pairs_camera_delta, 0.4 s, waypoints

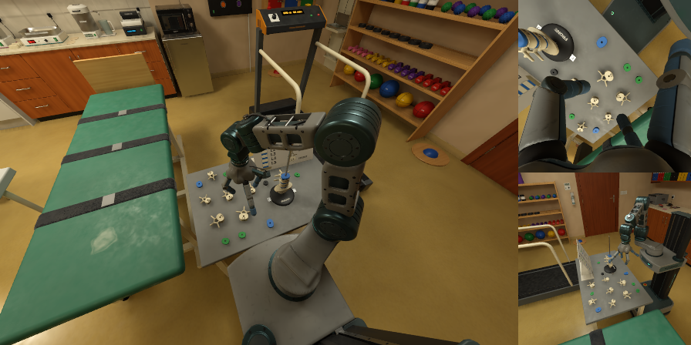R -61 61 698, 1 62 78, -94 27 -20, 72, tips 0 -46 157, 124 0 138, 0 45 157, -124 0 138. Base. Head -22 52. Camera 858, 0 -62 -78

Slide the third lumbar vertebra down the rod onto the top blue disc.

position x=-17 y=+111 z=+122 rotation rx=-0.2 ry=+10.2 rz=+13.8 grip=+1 thumb thumb_x=+0 thumb_y=+0 thumb_z=+0 index index_x=-1 index_y=+0 index_z=+0 middle middle_x=+0 middle_y=+0 middle_z=+0 ring ring_x=+0 ring_y=+0 ring_z=+0 | base forward=+0 left=+0 turn_left=+0.0
